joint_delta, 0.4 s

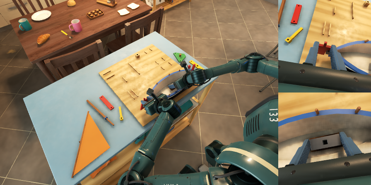R joints 59 23 -78 100 -152 84 73, 527 -51 74, 57 -1 -82, 1 -100 2, 70. L joints 51 49 -70 123 -164 77 73, 510 180 131, 77 1 -64, 1 -100 -1, 28. Torso joints 430. Base. Camera 171 444 820, 48 -32 -82, -60 -80 -4

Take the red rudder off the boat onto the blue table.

R500500500500500500500490 L500500500500500500500472 B500500500
